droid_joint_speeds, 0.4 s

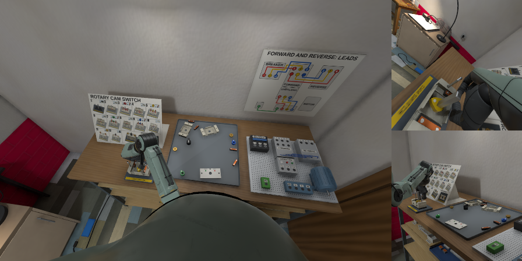R joints -40 12 97 25 -81 -52, 438 418 35, 13 0 -99, -3 100 0, 0, tips 22 42 129, 25 69 131, 8 53 78, -14 50 70. Torso joints 725. Base. Camera 103 16 833, 60 13 -79, 21 -98 0

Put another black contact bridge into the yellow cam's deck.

[0.00, 0.00, 0.01, 0.00, 0.00, 0.00, 1.00, 0.000, 0.000, 0.000, 0.000, 0.000, 0.000, 0.000, 0.000, 0.000, 0.000, 0.000, 0.000, 0.000, 0.000, 0.000, 0.000]
